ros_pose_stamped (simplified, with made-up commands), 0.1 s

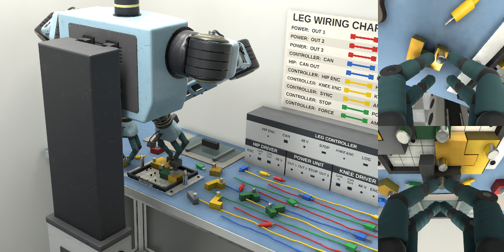R 360 109 68, 47 2 -88, -2 100 1, 5, tips 18 -10 130, 19 11 130, -19 4 130, -19 -6 130. L 259 249 36, -4 -2 -100, 47 -88 0, 16, tips 19 16 131, 19 -16 131, -19 -16 131, -19 16 131. Base. Camera -854 -944 787, 72 59 -37, 64 -77 1
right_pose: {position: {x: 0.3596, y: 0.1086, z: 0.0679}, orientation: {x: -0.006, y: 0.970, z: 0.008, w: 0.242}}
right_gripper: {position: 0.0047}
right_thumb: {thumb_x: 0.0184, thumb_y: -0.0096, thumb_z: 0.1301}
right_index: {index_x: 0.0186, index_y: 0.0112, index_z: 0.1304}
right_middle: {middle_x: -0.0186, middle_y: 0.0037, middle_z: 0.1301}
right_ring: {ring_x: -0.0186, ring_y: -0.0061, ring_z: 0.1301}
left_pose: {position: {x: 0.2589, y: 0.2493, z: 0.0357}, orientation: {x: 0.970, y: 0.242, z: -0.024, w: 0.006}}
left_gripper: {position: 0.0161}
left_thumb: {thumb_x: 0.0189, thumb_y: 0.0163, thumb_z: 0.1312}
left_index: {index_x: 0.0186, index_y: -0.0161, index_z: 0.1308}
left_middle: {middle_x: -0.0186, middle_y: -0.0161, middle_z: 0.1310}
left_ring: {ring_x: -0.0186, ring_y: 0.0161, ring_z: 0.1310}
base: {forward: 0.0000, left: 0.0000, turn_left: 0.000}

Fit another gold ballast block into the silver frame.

right_pose: {position: {x: 0.3586, y: 0.1087, z: 0.0610}, orientation: {x: -0.001, y: 0.970, z: 0.006, w: 0.241}}
right_gripper: {position: 0.0000}
right_thumb: {thumb_x: 0.0184, thumb_y: 0.0109, thumb_z: 0.1185}
right_index: {index_x: 0.0186, index_y: -0.0206, index_z: 0.1096}
right_middle: {middle_x: -0.0186, middle_y: -0.0260, middle_z: 0.1083}
right_ring: {ring_x: -0.0186, ring_y: 0.0238, ring_z: 0.1092}
left_pose: {position: {x: 0.2590, y: 0.2494, z: 0.0358}, orientation: {x: 0.970, y: 0.242, z: -0.024, w: 0.006}}
left_gripper: {position: 0.0165}
left_thumb: {thumb_x: 0.0189, thumb_y: 0.0165, thumb_z: 0.1313}
left_index: {index_x: 0.0186, index_y: -0.0166, index_z: 0.1310}
left_middle: {middle_x: -0.0186, middle_y: -0.0164, middle_z: 0.1311}
left_ring: {ring_x: -0.0186, ring_y: 0.0165, ring_z: 0.1311}
base: {forward: -0.0001, left: 0.0000, turn_left: 0.000}
